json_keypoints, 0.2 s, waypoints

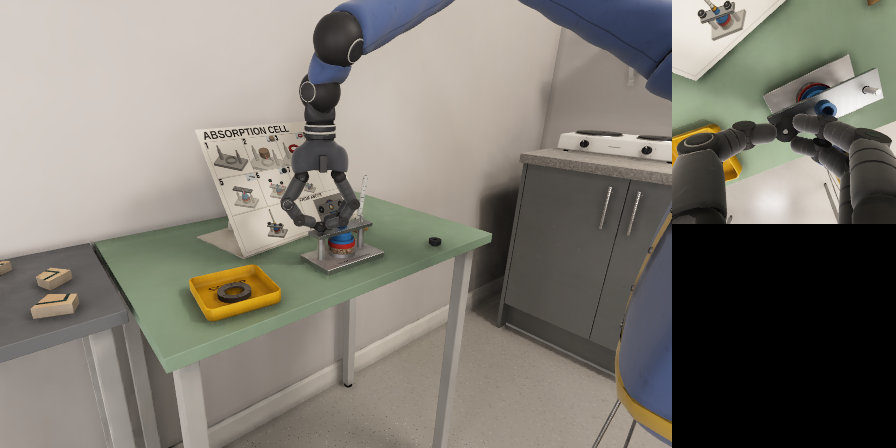R 700 82 86, 0 0 -100, -63 -77 0, 17, tips 0 -20 159, 15 19 160, -15 19 160. Base. Camera 169 646 359, 62 -71 -33, -75 -66 1
{"arm": {"points": [699.8, 82.4, 206.2, 711.5, 96.7, 86.2, 688.2, 68.1, 86.2], "thumb": [0.0, -20.0, 158.6], "index": [15.2, 19.4, 160.4], "middle": [-15.2, 19.3, 160.5]}, "base": [0.0, 0.0, 0.000]}

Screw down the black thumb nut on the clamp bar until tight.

{"arm": {"points": [699.7, 81.3, 205.8, 709.7, 86.1, 85.8, 689.5, 76.7, 85.8], "thumb": [0.0, -4.0, 149.0], "index": [15.2, 4.0, 152.3], "middle": [-15.2, 3.9, 152.4]}}
